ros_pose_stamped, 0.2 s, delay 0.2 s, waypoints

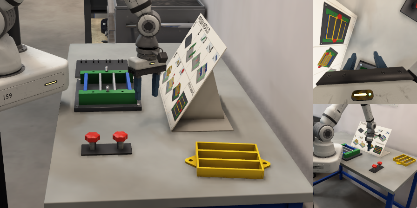R 406 298 89, 0 -2 -100, -23 -97 2, 52. Base. Camera 1418 -801 693, -61 69 -39, 74 67 2
pose: {position: {x: 0.4057, y: 0.2976, z: 0.0886}, orientation: {x: 0.993, y: -0.114, z: -0.001, w: 0.009}}
gripper: {position: 0.0518}
base: {forward: 0.0000, left: 0.0000, turn_left: 0.000}

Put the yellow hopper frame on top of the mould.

pose: {position: {x: 0.5065, y: 0.2442, z: 0.0861}, orientation: {x: 1.000, y: 0.023, z: 0.001, w: 0.006}}
gripper: {position: 0.0608}
